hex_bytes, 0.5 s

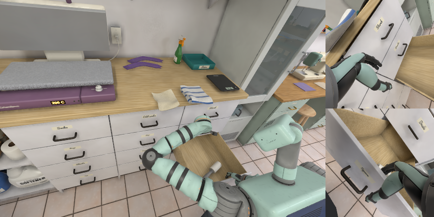R 599 984 411, 4 99 -9, -41 10 90, 68, tips 13 -1 105, 17 79 105, 3 79 105. L 287 669 578, 1 100 5, -15 5 -99, 52, tips 13 -7 105, 18 -72 106, 3 -72 105. Base. Camera 1133, 8 66 75, 99 -13 0

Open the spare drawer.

8708467B38288008042D18008008008008008007F380C8007B680E7D68927EB7C93667FF85A8008007A88008007A5800800800800
